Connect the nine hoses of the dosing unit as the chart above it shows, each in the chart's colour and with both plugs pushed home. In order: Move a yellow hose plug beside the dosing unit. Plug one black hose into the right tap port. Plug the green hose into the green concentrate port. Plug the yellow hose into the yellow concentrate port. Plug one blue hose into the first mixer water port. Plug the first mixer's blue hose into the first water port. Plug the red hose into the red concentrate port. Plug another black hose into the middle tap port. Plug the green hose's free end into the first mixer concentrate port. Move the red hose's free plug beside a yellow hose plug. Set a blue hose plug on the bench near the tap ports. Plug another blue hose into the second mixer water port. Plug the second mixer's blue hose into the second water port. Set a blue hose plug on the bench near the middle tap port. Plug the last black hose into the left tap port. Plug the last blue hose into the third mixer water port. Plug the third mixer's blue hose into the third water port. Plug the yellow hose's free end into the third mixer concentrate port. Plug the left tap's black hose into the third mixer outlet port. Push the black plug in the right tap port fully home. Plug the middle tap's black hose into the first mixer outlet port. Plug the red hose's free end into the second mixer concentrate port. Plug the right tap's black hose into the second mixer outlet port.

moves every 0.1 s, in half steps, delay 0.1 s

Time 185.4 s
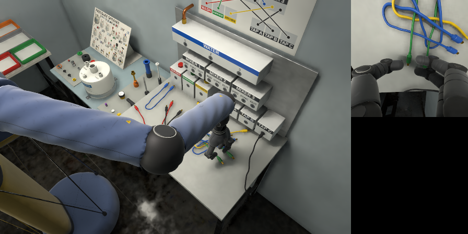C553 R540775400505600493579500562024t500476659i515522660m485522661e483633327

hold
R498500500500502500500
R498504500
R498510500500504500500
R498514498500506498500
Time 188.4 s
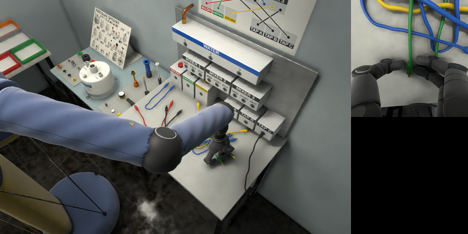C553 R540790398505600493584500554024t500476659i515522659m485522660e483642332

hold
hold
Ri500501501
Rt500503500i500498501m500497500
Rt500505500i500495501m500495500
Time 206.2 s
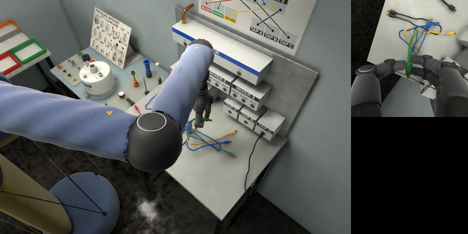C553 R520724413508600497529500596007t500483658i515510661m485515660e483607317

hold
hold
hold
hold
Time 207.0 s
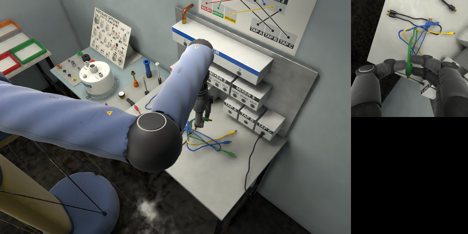C553 R520724413508600497529500596007t500483658i515510661m485515660e483607317

R492492504500496500500
R488490508500492500500
R482488512500488500500
R478488516500484500500
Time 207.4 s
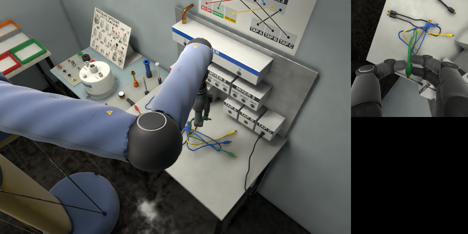C553 R519723414508600498526500597007t500483658i515510661m485515660e483607317

R476486520500478500500
R474484523500474500500
R470482525500472500500e504462518
R468484523500474500500
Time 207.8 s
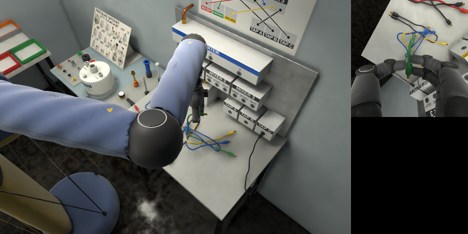C553 R514721418509600499509500600007t500483658i515510661m485515660e483606318

R470482525500474500500
R468486523500472502500
R472484523500472502500
R472484523500474502500
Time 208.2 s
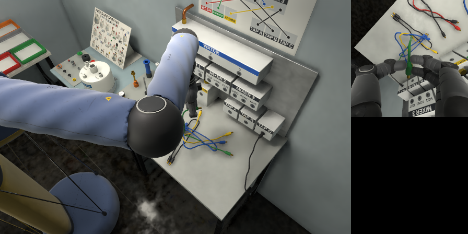C553 R508718423509600501489500599007t500483658i515510661m485515660e484600321

R472484525500474500500
R470484525500474500500
R470482523500474502500
R470478521500474502500e502490510
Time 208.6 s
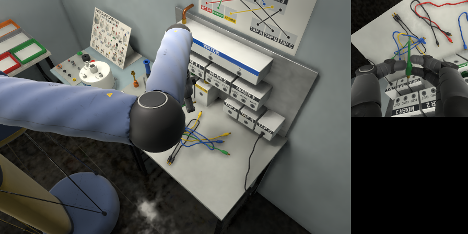C553 R503715428509600502470500595007t500483658i515510661m485515660e485599324

R474476521500472500500
R474472523500472500500
R476470520500474502500
R478466520500474502500e500470510
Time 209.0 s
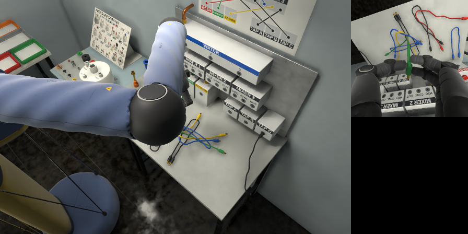C553 R498711433508600504452500587007t500483658i515510661m485515660e485597326

R480462518500474500500e498456512
R480458516500474500500
R482456516500472500500
R484454516500472502500e498476504
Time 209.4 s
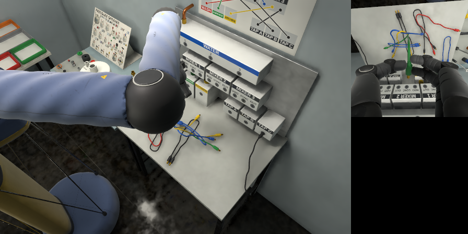C553 R494703436507600506435500576007t500483658i515510661m485515660e485590328

R486452516500474502500e496460510
R484450516500474500500e494450512
R482452518500474500500
R482452518498474500500
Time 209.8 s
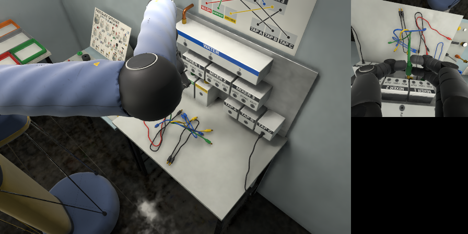C553 R492694440506600508421500562007t500483658i515510661m485515660e484581330

R484454516498474500500e496476510
R484454518500472500500
R484452516500472502500
R482452514500474502500e492464510
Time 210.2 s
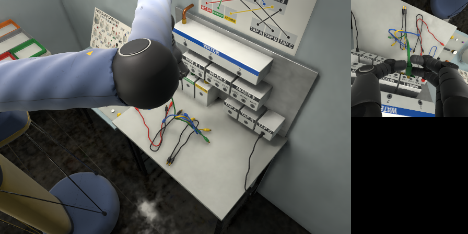C553 R489685443504600508411500545007t500483658i515510661m485515660e483575331

R482458514500478500500e488450512
R484464512498482500500
R488474506498486500500
R492482504500490500500
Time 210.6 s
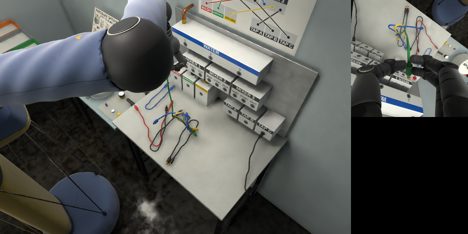C553 R486677446503600509405500531007t500483658i515510661m485515660e481567334

R496490500500494500500
hold
hold
hold
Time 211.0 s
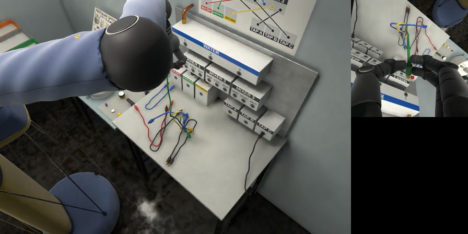C553 R486676446502600509404500527007t500483658i515510661m485515660e481566333

hold
R496496502
R496496502
hold
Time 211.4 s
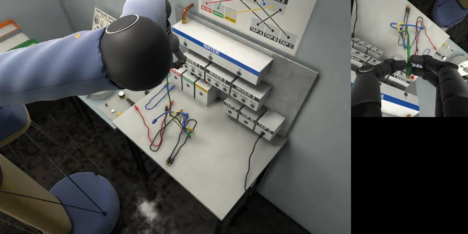C553 R486676446502600509404500527007t500483658i515510661m485515660e481566334

hold
hold
hold
hold
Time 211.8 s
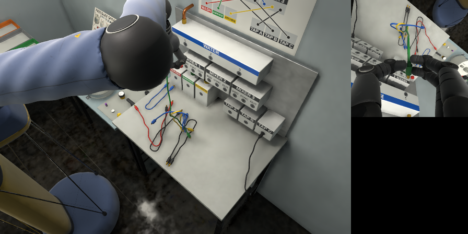C553 R486676446502600509404500527007t500483658i515510661m485515660e481566334

hold
hold
hold
R498494502
R500488504
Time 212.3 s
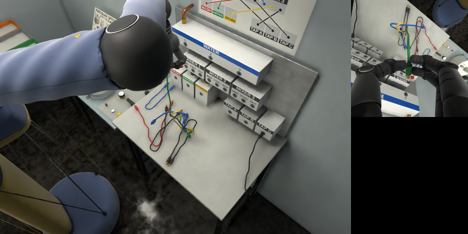C553 R486676446502600509404500527007t500483658i515510661m485515660e481566334

R504482506
R506478506
R510476506
R514472508
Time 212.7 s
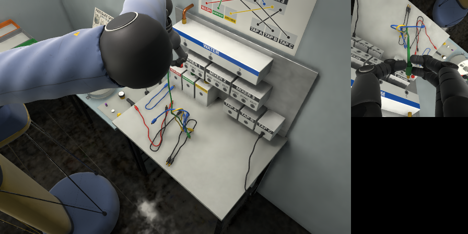C553 R487673447502600509404500527007t500483658i515510661m485515660e481565334

R514470508e496486508
R514468508
R512468508498500498500
R512468510
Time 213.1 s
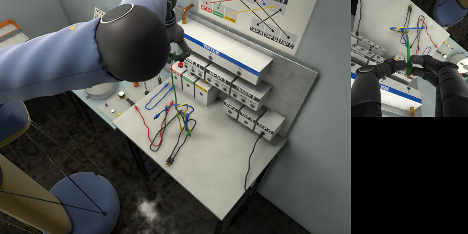C553 R491668449502600509404500527007t500483658i515510661m485515660e480562336

R514470510
R516472510
R514472510e492474510
R512470508e488460510
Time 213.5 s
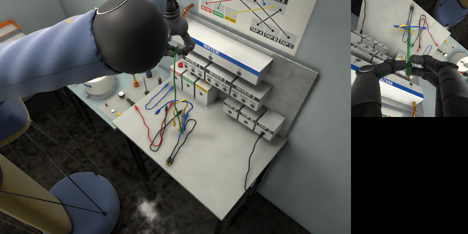C553 R495662451503600508404500527007t500483658i515510661m485515660e479559338

R512468508
R512470508e494484510
R514474508
R514474508t500506497i500494496m500494497
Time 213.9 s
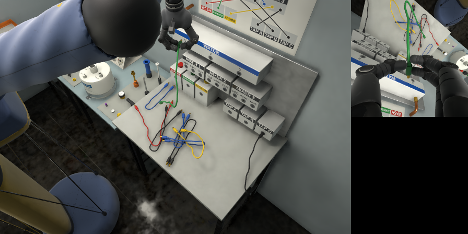C553 R499656452503600508404500527007t500483658i515510661m485515660e477552340

R510474506
R506476506
R502482504
R500486504
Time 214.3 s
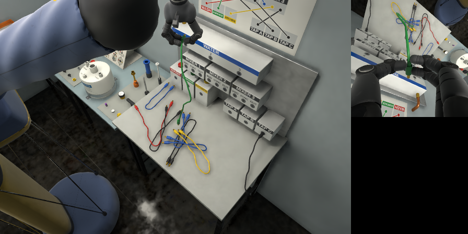C553 R502652454503600508404500527007t500483658i515510661m485515660e476550342

hold
hold
hold
hold
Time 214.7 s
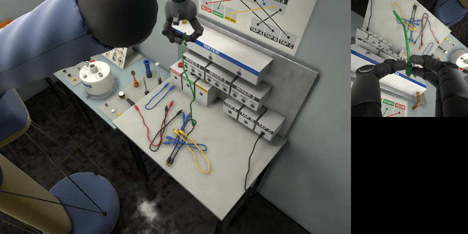C553 R502650454503600508404501527007t500483658i515510661m485515660e476550342

hold
hold
R496496500
hold
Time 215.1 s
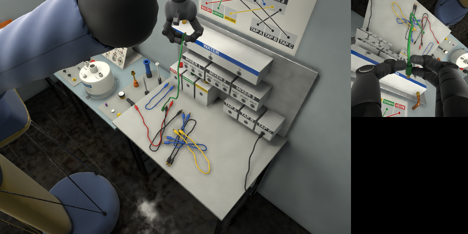C553 R502650454503600508404501527007t500483658i515510661m485515660e476550342

hold
hold
hold
hold
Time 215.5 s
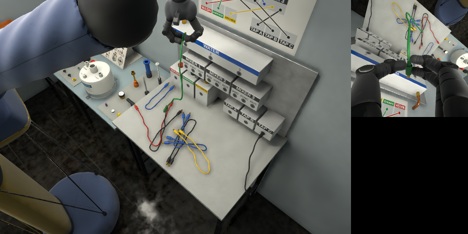C553 R502650454503600508404501527007t500483658i515510661m485515660e476550342

hold
hold
hold
hold
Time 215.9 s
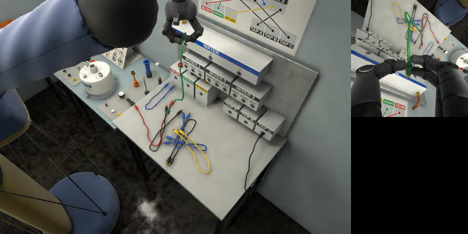C553 R502650454503600508404501527007t500483658i515510661m485515660e476550342

hold
hold
hold
hold
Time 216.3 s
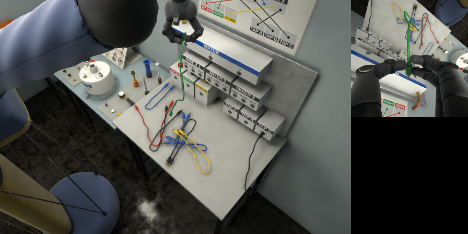C553 R502650454503600508404501527007t500483658i515510661m485515660e476550342

hold
hold
hold
hold
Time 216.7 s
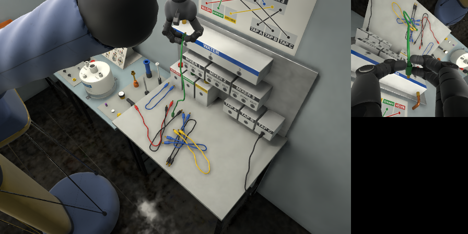C553 R502650454503600508404501527007t500483658i515510661m485515660e476550342

hold
hold
hold
hold
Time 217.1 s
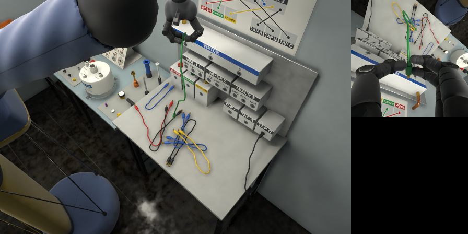C553 R502650454503600508404501527007t500483658i515510661m485515660e476550342

hold
hold
hold
hold
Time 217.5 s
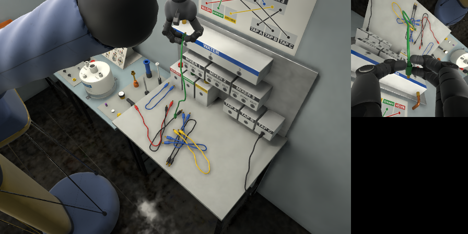C553 R502650454503600508404501527007t500483658i515510661m485515660e476550342

hold
hold
hold
hold
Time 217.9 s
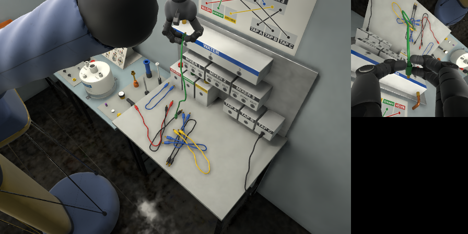C553 R502650454503600508404501527007t500483658i515510661m485515660e476550342

hold
hold
hold
hold
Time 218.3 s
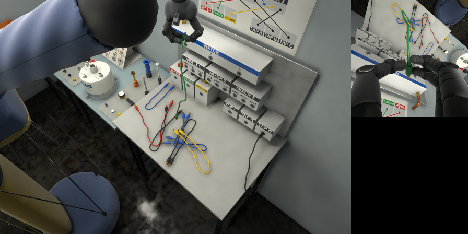C553 R502650454503600508404501527007t500483658i515510661m485515660e476550342

hold
hold
hold
hold
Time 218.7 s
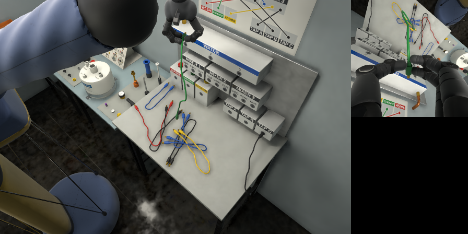C553 R502650454503600508404501527007t500483658i515510661m485515660e476550342

hold
hold
hold
hold
hold
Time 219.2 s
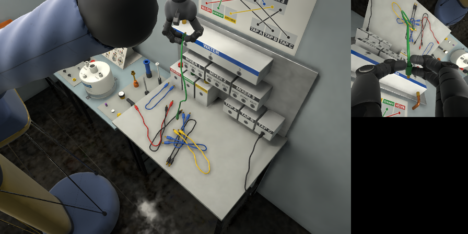C553 R502650454503600508404501527007t500483658i515510661m485515660e476550342

hold
hold
hold
hold
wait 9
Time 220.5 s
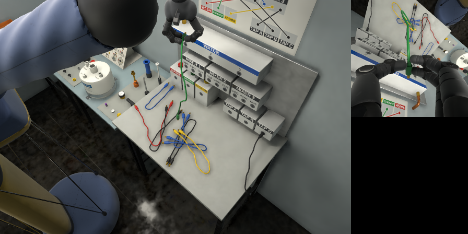C553 R502650454503600508404501527007t500483658i515510661m485515660e476550342

hold
hold
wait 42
R494504504
R492514508
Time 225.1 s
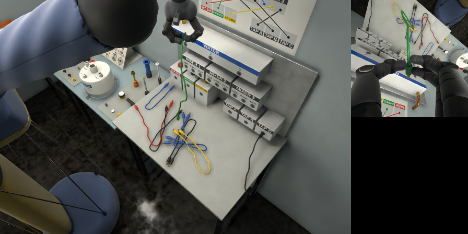C553 R502650454503600508404501527007t500483658i515510661m485515660e476550342

R490524512e508512510
R488532516
R486542520
R484550522
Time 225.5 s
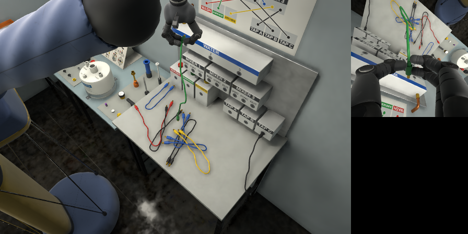C553 R501656456503600508404501527007t500483658i515510661m485515660e477551345

R485552526502500500500e514526524
R485552526
R485552526t500507497i500493496
R485552526t500506497
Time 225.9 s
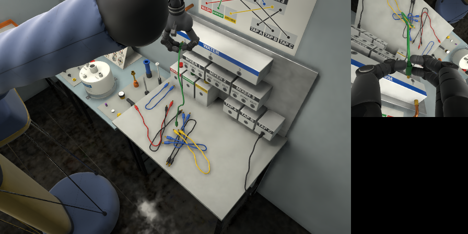C553 R499667462503600508404500527007t500483658i515510661m485515660e480556350

R483550526e511526530
R483550526
R481552526t500507497
R483550526t500506497
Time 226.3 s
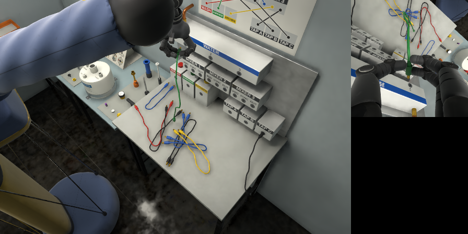C553 R496679467503600508404500527007t500483658i515510661m485515660e482561357

R483552526
R483552526e509530532
R484552524
R486552522502502500500t500507497
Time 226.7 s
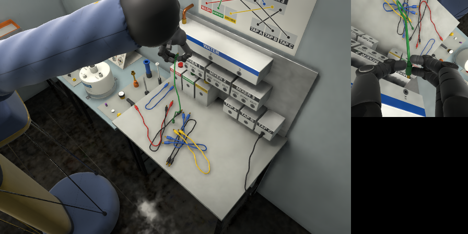C553 R493691473503600508404500527007t500483658i515510661m485515660e484567364

R488552520502504500500t500506497
R490554516t500507497e509534528
R492556516500504500500t500506497
R494556518500506500500
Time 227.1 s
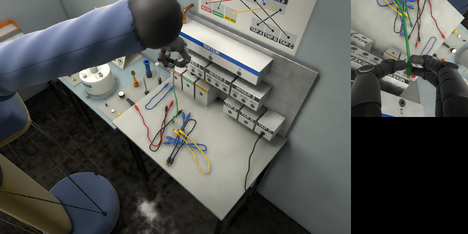C553 R491703477502600508404500529007t500483658i515510661m485515660e486573371

R494558516502508500500i500494497
R494560512502508500500e506542522
R496560510500508498500t500507496
R496558514500508498500t500508496i500493496m500493497
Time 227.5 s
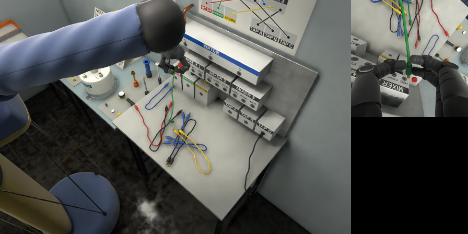C553 R491716480502600508406499534007t500483658i515510661m485515660e487581376

R496560514502506500500i500492496m500492497
R498558512502506500500t500506497i500494496m500494497
R498558510500508498500e502542524
R496558512500508498500t500507496i500493496m500493496
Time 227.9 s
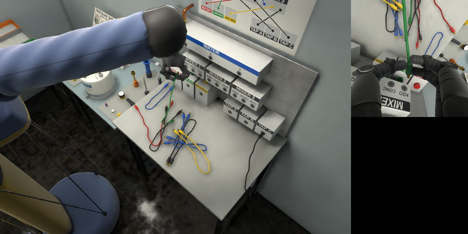C553 R491730483503600508408499538007t500483658i515509661m485515661e488590381

R498558514502508498500t500507497i500494497m500494497
R496560512502508500500i500493497m500493497e499546526
R498558512502508500500i500494497m500494497
R498558510500506498500i500493496m500493496
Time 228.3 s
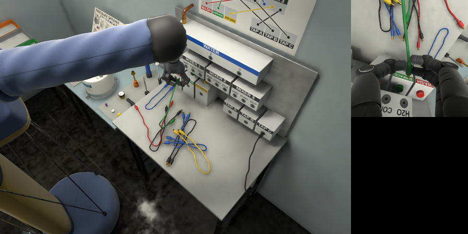C553 R491743486503600508410500544007t500483659i515509661m485515661e488598387

R498556512500508498500t500506497i500494497m500494497
R498556514500512500500t500507497m500493497
R500552520498518502500m500494497e491546540
R505548526496520502500
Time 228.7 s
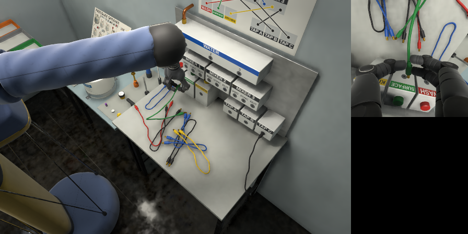C553 R491756489504600507413500550007t500483659i515509661m485515661e487608393

R507540528494522502500
R506534524494524504500
R508520522496522504500
R508518516496518502500
